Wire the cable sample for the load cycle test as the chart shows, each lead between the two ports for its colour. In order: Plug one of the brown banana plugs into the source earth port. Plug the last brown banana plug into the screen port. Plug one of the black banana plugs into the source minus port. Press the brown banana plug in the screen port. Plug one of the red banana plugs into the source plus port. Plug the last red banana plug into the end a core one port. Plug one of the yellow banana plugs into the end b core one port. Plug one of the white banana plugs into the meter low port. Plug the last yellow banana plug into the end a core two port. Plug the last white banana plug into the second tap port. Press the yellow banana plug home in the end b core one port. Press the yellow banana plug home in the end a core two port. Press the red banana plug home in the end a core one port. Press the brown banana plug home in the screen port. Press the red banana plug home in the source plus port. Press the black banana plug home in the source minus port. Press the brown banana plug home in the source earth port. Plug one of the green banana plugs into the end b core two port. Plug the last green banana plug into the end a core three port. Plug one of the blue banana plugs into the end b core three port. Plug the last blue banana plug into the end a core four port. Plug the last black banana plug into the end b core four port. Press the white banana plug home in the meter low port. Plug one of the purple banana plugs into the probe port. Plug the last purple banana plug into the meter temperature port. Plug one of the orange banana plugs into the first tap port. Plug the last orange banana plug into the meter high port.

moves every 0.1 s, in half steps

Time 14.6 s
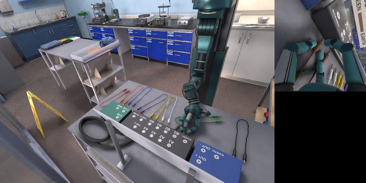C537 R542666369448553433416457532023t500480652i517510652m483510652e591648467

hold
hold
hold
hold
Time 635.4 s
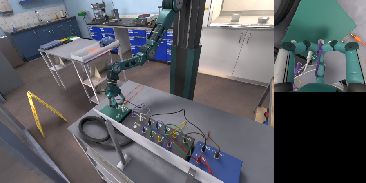C537 R444651415502600496547503588010t500487637i511507636m488507637e503591474

Rt500506496i492496495m509495494
Rt500512492i485491488m516491487
Rt500513491i485491487m517490486
Rt500511492i486492488m515491488
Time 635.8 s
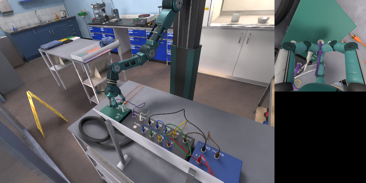C537 R444651415502600496548502588007t500488636i511506636m490506636e503591474

hold
hold
R500504498
R500506500
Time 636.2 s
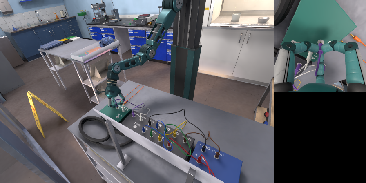C537 R444651415502600496548502588007t500488636i511506636m490506636e503591474

R500508500t500511492i484491487m516491487
R500510500t500513490i483490485m517490485
R500512500t500514489i481489483m519489483
R500512500i480489482m520489482
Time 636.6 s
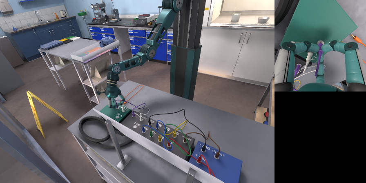C537 R444652415502600496548503588007t500488636i511506636m490506636e503591474

R502512500
R502512500
R502514500
R502516500
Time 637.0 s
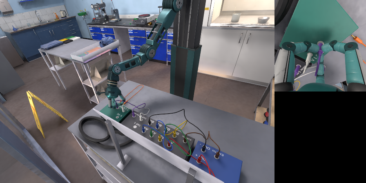C537 R444653415502600495548503588007t500488636i511506636m490506636e502591474

R502518500
R502520500
R504522500
R504520500
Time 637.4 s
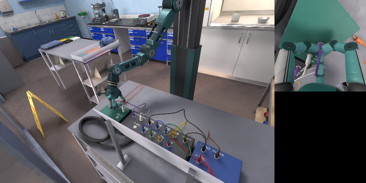C537 R444654415502600495548503588007t500488636i511506636m490506636e502590474

R504520502
R504522502
hold
hold
R502518500
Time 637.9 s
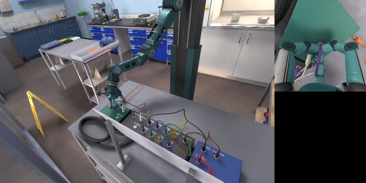C537 R444654415502600495548504588007t500488636i511506636m490506636e502590474

R502512500
R502504500
R504496500
hold
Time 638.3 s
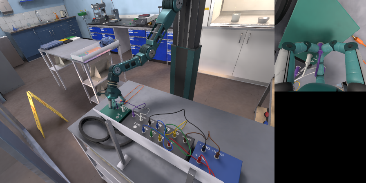C537 R444654415502600496548503588007t500488636i511506636m490506636e503591474

hold
R502498500i481489483
R502500500t500509492i486492488m514492488
Rt500499498i497498496m502499496
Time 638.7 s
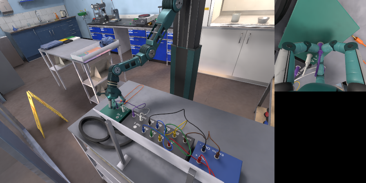C537 R444654415502600496548502588007t500488636i511506636m490506636e503591474

Rt500492501i506503500m494503500
Rt500491501i507504500m492504500
R500500500t500493501i508504501m492505501
Rt500498500i504502501m496502501
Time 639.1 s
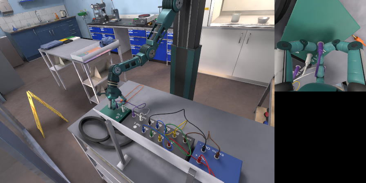C537 R444654415503600496547502588023t500480637i517510636m483510636e503591474

hold
Ri499500500m501500500
hold
R500490500
R500470500
